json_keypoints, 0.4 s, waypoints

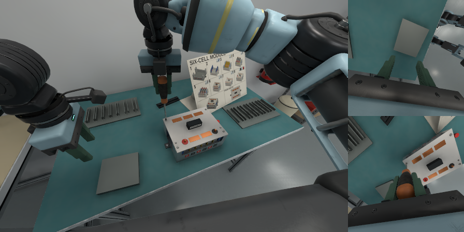R 522 -27 248, 1 -1 -100, -14 -99 1, 29. L 371 195 192, -1 0 -100, -98 -21 1, 52. Base. Head -9 47. Camera 185 -12 478, 67 -10 -73, -15 -99 0
{"right": {"points": [520.9, -25.7, 368.4, 525.6, -2.5, 248.2, 518.8, -50.9, 248.6]}, "left": {"points": [372.0, 194.4, 312.5, 335.5, 187.1, 192.8, 406.3, 202.2, 192.2]}, "base": [0.0, 0.0, 0.000], "head": [-0.151, 0.821]}

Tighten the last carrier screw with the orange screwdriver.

{"right": {"points": [519.5, -25.8, 362.4, 528.7, -23.6, 242.3, 511.1, -33.1, 242.5]}, "left": {"points": [373.0, 194.5, 313.3, 336.3, 186.9, 193.7, 407.0, 201.9, 192.8]}, "base": [-0.4, 0.6, 0.001], "head": [-0.148, 0.821]}
